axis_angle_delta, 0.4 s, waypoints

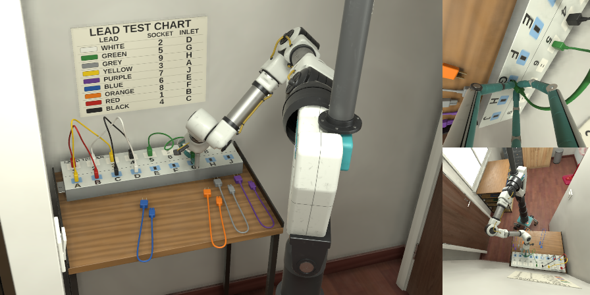R 376 -629 900, 18 -56 -81, 25 -77 59, 9, tips 0 -10 197, 10 4 199, -10 6 198. Base. Camera 100 1110 2116, 9 -83 -56, -99 -12 3

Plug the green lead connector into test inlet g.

position: 0.0 0.0 -0.7; rotation: -0.15 -0.56 0.82 0.3; gripper: 1.6; thumb: 0.0 0.2 0.0; index: -2.9 -0.4 -1.2; middle: 2.7 -0.6 -1.1
base: 0.0 0.1 0.0
